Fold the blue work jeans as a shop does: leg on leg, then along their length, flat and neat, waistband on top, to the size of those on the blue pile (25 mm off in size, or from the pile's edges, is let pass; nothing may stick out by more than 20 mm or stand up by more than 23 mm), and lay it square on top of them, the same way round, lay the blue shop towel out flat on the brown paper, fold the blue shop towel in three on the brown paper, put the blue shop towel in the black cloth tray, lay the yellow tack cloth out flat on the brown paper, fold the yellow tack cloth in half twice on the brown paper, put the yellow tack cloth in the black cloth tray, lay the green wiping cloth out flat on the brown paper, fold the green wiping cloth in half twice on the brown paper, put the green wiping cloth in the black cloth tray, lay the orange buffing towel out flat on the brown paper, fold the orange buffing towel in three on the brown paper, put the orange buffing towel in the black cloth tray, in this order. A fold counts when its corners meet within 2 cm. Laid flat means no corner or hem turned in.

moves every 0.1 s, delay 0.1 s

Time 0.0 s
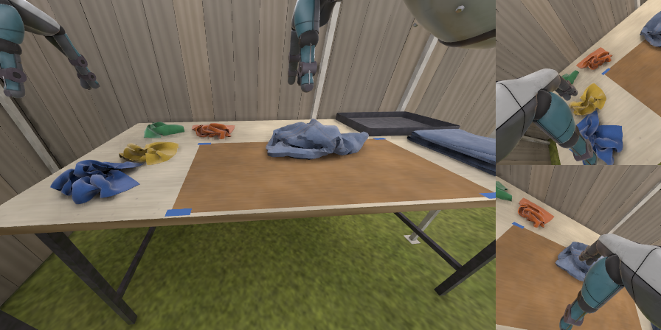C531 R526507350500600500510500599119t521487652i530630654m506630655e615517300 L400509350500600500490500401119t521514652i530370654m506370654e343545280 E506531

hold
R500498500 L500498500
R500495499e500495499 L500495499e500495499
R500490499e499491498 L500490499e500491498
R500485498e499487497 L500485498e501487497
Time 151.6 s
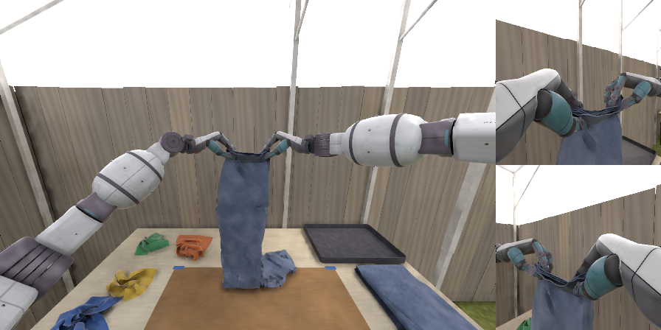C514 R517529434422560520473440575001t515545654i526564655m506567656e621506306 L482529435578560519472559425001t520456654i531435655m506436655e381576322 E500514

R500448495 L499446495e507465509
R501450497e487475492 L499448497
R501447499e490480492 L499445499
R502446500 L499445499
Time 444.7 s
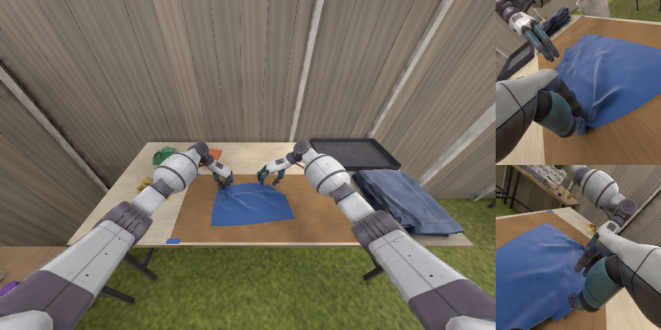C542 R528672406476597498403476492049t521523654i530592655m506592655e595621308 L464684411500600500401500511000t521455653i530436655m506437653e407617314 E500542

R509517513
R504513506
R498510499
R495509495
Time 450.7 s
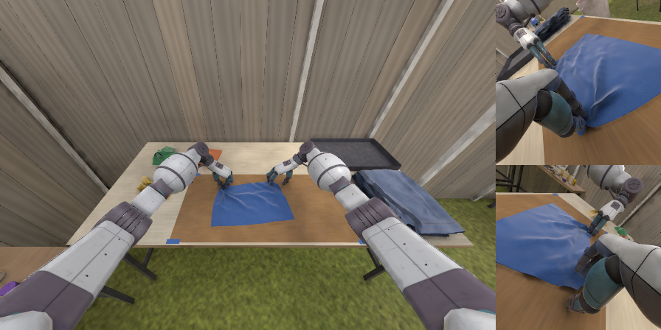C542 R542682415484599499402484492055t520517654i530592655m506593655e591615315 L464684411500600500401500511000t521454653i530436655m506437653e406618314 E500542

R491497500500501497500t501506499
R485503502500502494500
R481505503500502492500t500503500
R482506503501502492500
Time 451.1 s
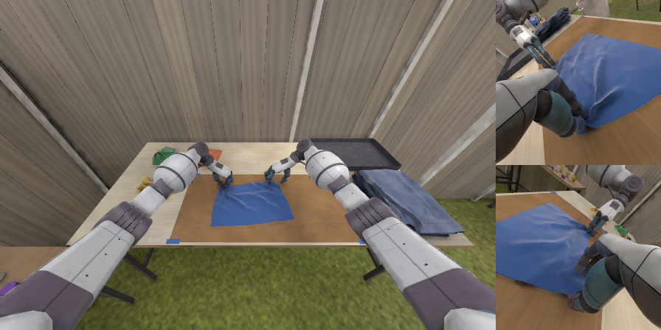C542 R538680416489599499401489493051t521522653i530592655m506593655e590615315 L464684411500600500401500511000t521454653i530436655m506437653e406618314 E500542

R489507501t500501500
R498508500
R501509500
R500508500
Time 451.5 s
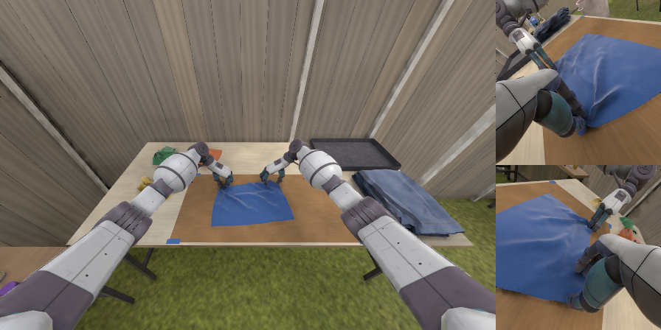C542 R534683416497600500400497495049t521523653i530592655m506593655e588615316 L464684411500600500401500511000t521454653i530436655m506437653e407617314 E500542

R500505500
Re501498501
hold
hold
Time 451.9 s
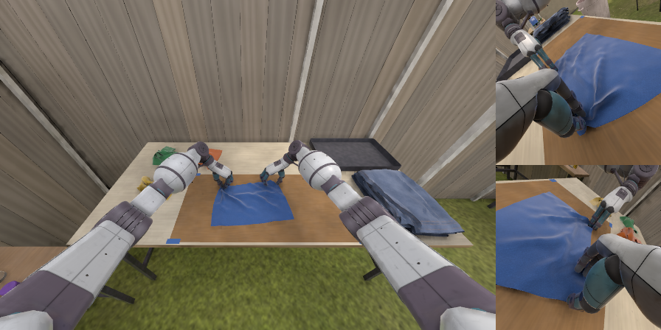C542 R534684417497600501400497495050t522523653i530592655m506593655e587615316 L464684411500600500401500511000t521454653i530436655m506437653e407618314 E500542

hold
hold
Rt500502500i500497500m500497500
Rt500505500i500495500m500494500
Ri500495500
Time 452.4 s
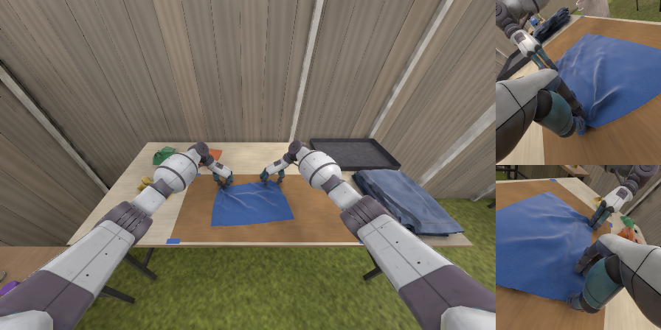C542 R534684417497600501400497495049t522523653i530592655m506592655e588615317 L464684411500600500401500511000t521454653i530436655m506437653e407618314 E500542

Ri500495500m500494500
Rt500505500i500495500m500494500
Ri500495500m500494500
Rt500506500i500495500m500494500
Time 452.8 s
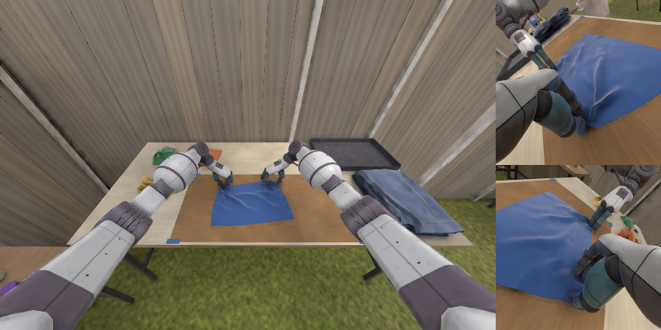C542 R534684417497600501400497495040t522524653i530585655m506585655e587615317 L464684411500600500401500511000t521454653i530436655m506437653e407618314 E500542

Ri500495500m500494500
Rt500507500i500495500m500494500
Rt500508500i500495500m500494500
Rt500508500i500495500m500494500
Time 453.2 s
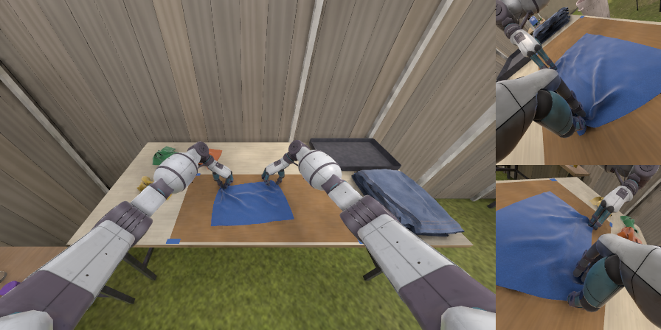C542 R534684417497600501400497495032t522526654i530579655m506577655e588615317 L464684411500600500401500511000t521454653i530436655m506437653e407618314 E500542

Rt500509499i500495500m500494499
Rt500510499i500494500m500494499
Rt500510499i500494500m500494500
Rt500509499i500494500m500495500
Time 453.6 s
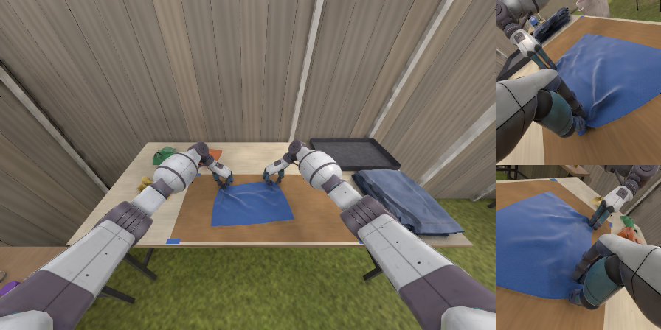C542 R534684417497600501400497495021t522531654i530573655m506570654e588615317 L464684411500600500401500511000t521454653i530436655m506437653e407618314 E500542

Rt500508499i500494499m500495500
Rt500508500i500494500m500494500
Rt500507500i500494500
Rt500508500i500495500
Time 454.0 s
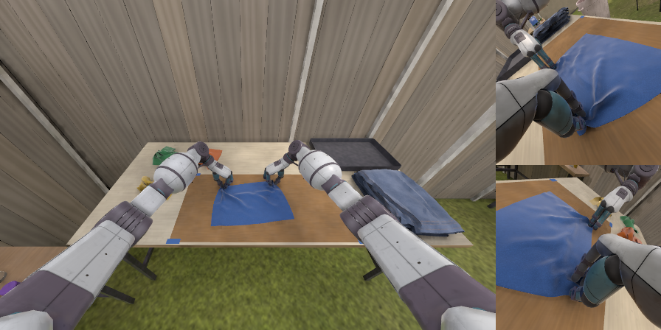C542 R534684417497600501400497495008t521537654i530566655m506564655e588615317 L464684411500600500401500511000t521454653i530436655m506437653e407618314 E500542

Rt500510499i500496499
Rt500511499
Rt500511499
Rt500509499i500499500
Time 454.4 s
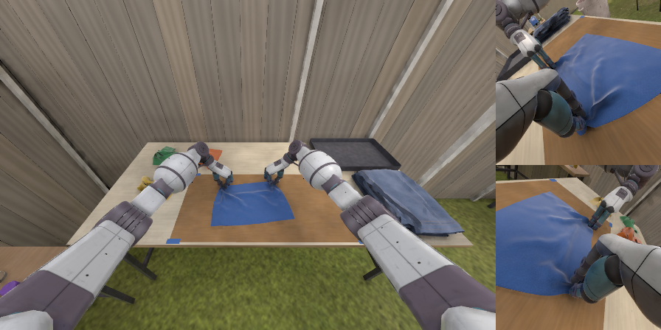C542 R534684417497600501400497495000t521541655i530561654m505562655e588615317 L464684412500600500401500511000t521454653i530436655m506437653e407617314 E500542

Rt501514496i499494498m501496498
Rt502524492i499487495m501493496
Rt503532487i498481492m501489494
R499504499t503533487
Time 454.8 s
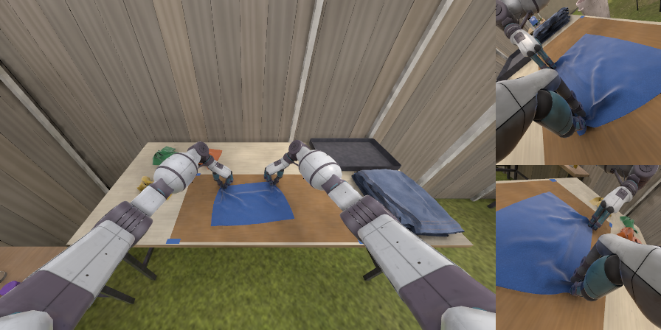C542 R534684417497600501400497495000t521542655i530562655m506562655e588615317 L464684411500600500401500511000t521454653i530436655m506437653e407618314 E500542

R499503499
L500500500
R500501500i494486493 L500499500
R500498500 L500497500
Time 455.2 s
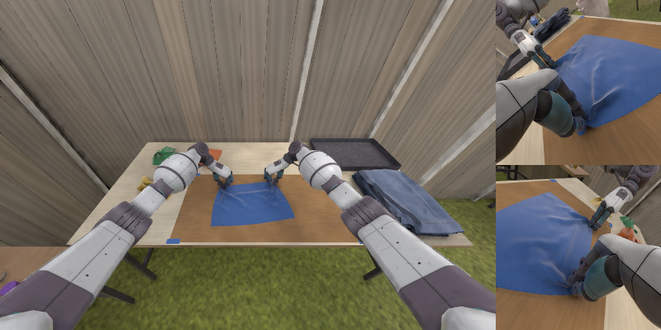C542 R534684417497600501400497495000t519545654i534558654m505561655e588615316 L464684411500600500401500511000t521454653i530436655m506437653e406618314 E500542

R500496500 L500495501
R500495500i494490496 L500494501
R500493499 L500494500
R500488497499501499500 L500490500500498500500
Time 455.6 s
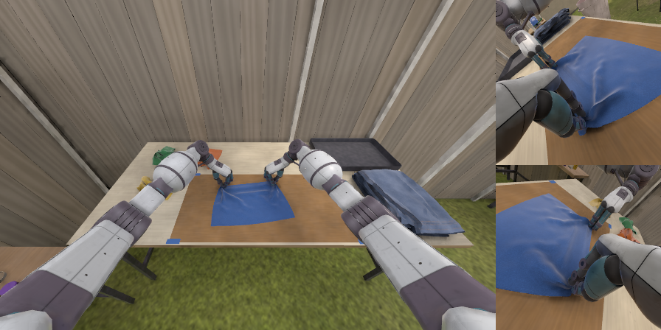C542 R534682417496600501400496495000t519545654i535555652m505562655e588615316 L465681412500600500401500511000t521454653i530436655m506437653e406617314 E500542

R500483495499502498500t506529489i494488494 L500484501500496500500
R500481494500503498500 L501481501500495500500
R500483493500503499500i496485493 L501482501500495500500
R500483493500502499500 L501482502499495500500
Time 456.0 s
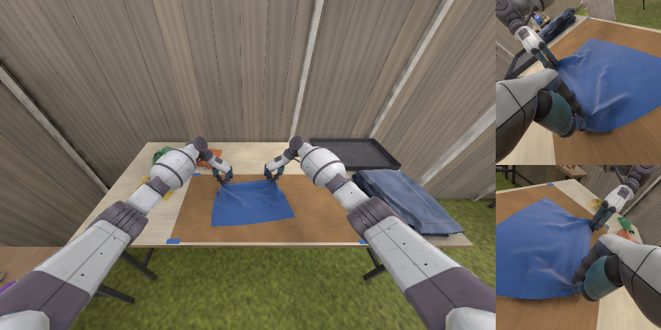C542 R534675415499600500400499498000t516546653i527560654m505563656e593614314 L465675412500600500400500506000t521454653i530436655m506437653e403616313 E500542

R500484495500502499500 L501484502499496500500
R500491498 L501492501500498500500
Ri495487494
R500501500
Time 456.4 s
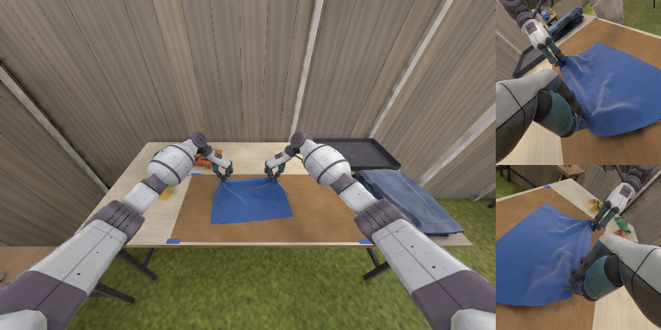C542 R534669413500600501400500501000t517546653i534557653m505563656e597614312 L465668413500600500400500500000t521454653i530436655m506437653e402615313 E500542

hold
Ri494490495
hold
R500502499
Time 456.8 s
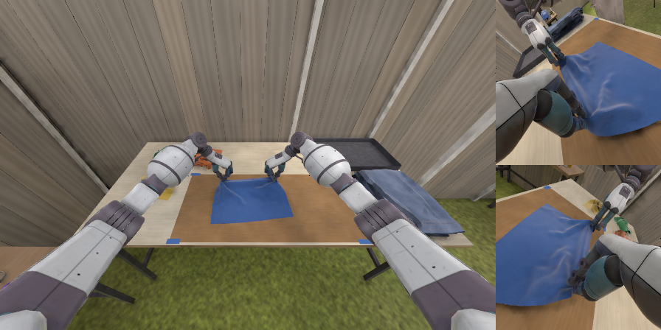C542 R534669413500600501400500501000t517546653i534555652m505563656e597614312 L465668413500600500400500500000t521454653i530436655m506437653e402615313 E500542

hold
hold
Ri496489495
hold
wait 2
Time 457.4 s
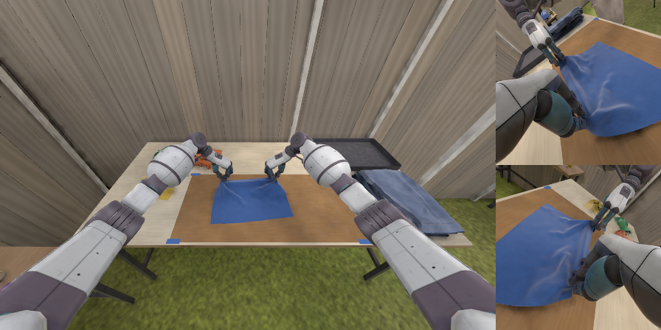C542 R534669413500600500400500501000t517546653i534555653m505563656e597614312 L465669413500600500400500500000t521454653i530436655m506437653e402615313 E500542

R500486496 L500486496
R500472493 L500472493
R500464492 L499464492
R500467491e512490501 L499467491
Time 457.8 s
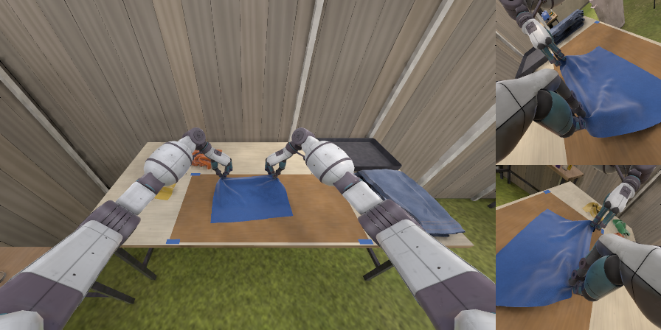C542 R534661411500600501400500501000t517546653i534555653m505563656e599614311 L465660411500600501400500500000t521454653i530436655m506437653e399615312 E500542

R500468492 L499469492
R500467494 L499467494
R499468493 L500467494
R500467493 L499467494
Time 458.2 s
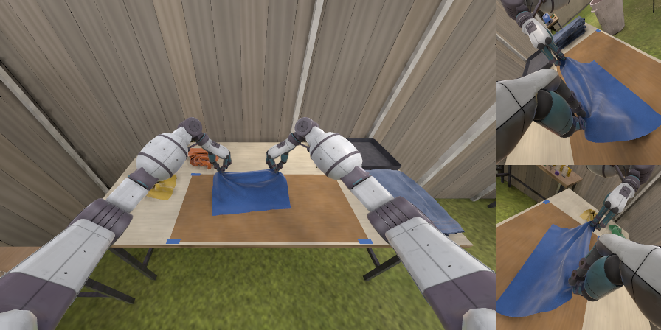C542 R534646407500600501400500501000t517546653i534555653m505563656e604610311 L465646408500600501400500500000t521454653i530436655m506437653e394612312 E500542

R501465495501500500500 L499466496502500500500e489488503
R500465497503500500500 L499466497503500500500
R499467498505500500500 L500466498504500500500
R499466499505500500500 L501466499505500500500
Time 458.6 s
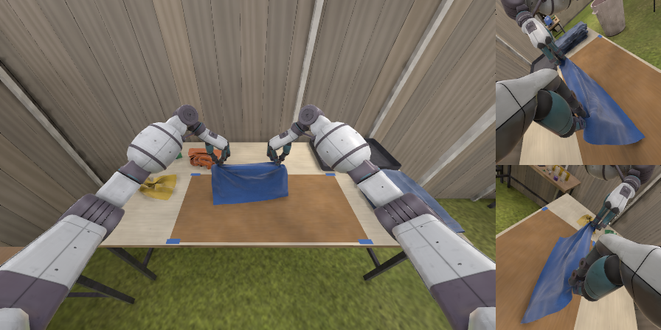C542 R534631405500600504400500501000t517546653i534555653m505563656e608606312 L464631406500600504400500500000t521454653i530436655m506437653e390607313 E500542

R500466499505500500500 L501466499505500500500
R500466499505500501500 L501466499505500500500
R500466499505500501500 L500466500505500500500
R500468500505500500500 L499467501505500499500
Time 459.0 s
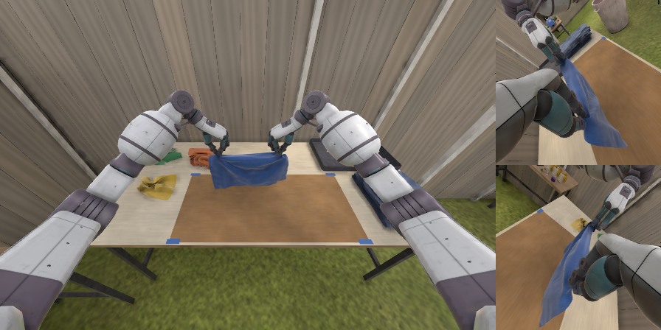C542 R534616405500599513400500501000t517546653i534555653m505563656e611602313 L465616406499599512400499500000t521454653i530436655m506437653e387603314 E500542

R501476506505500500500 L499475506505500499500
R501488514505499500500 L500487513506500500500
R500498521506499500500 L501499520506500500500
R500502525507500500500 L500503525506500500500
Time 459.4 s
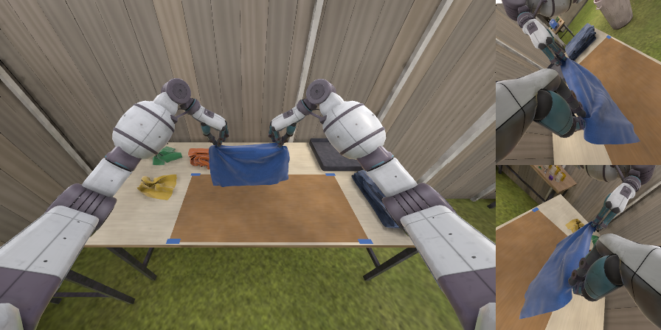C542 R534607410500598521400500500000t517546653i534555653m505563656e611598315 L465607410500598521400500500000t521454653i530436655m506437653e387599316 E500542

R499504526507501500500 L500505526506500500500
R500505525506500500500 L500504525507500500500
R500505524507500500500 L500505524507500500500
R500505523507500500500 L499505522507500501500
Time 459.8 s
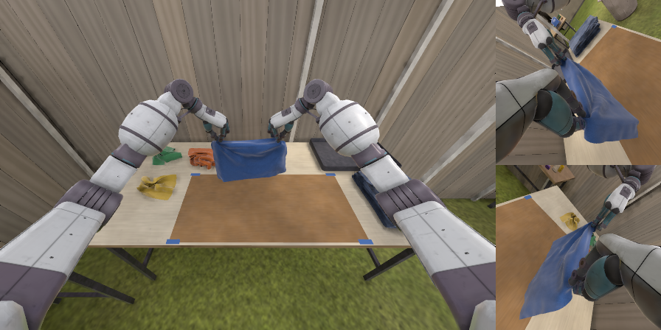C542 R534609421500596529400500500000t517547653i534555653m505563656e607597317 L465609421500596530400500500000t521454653i530436655m506437653e391598319 E500542

R500504515 L500503514
L500501505
hold
hold
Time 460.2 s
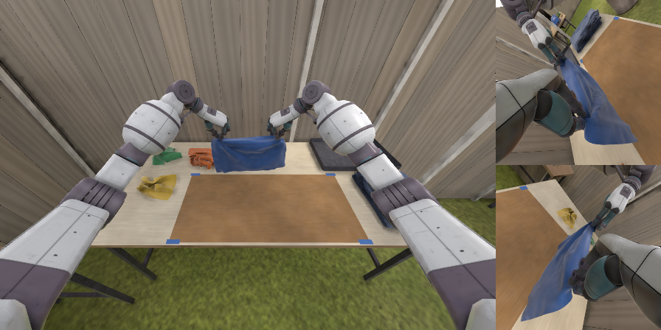C542 R534610426500594534400500500000t517547653i534555653m505563656e605597319 L465610427500594534400499500000t521454653i530436655m506437653e393598320 E500542

hold
hold
R500500501 L500500501
hold
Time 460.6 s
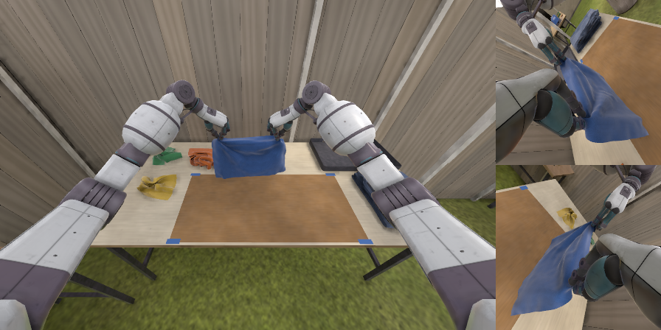C542 R534610426500594534400500500000t517547653i534555653m505563656e605597319 L464610427499594534400499500000t521454653i530436655m506437653e393598320 E500542

hold
R500499500
hold
hold
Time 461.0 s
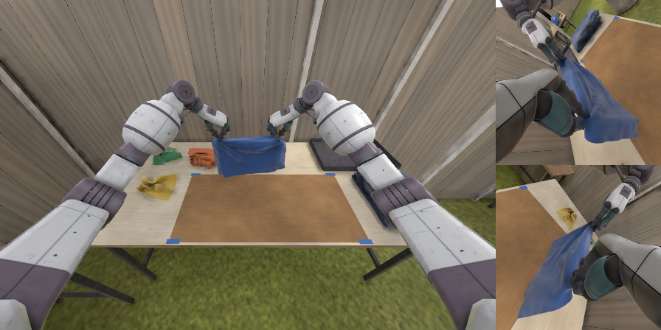C542 R534610427500594534400500500000t517547653i534555653m505563656e605597319 L465610427499594534400499500000t521454653i530436655m506437653e393598320 E500542

hold
hold
hold
hold
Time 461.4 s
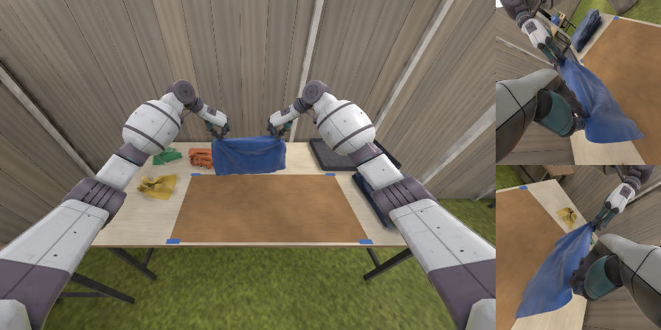C542 R534610427500594534400500500000t517547653i534555653m505563656e605597319 L465610427500594534400499500000t521454653i530436655m506437653e393598320 E500542

hold
hold
hold
hold
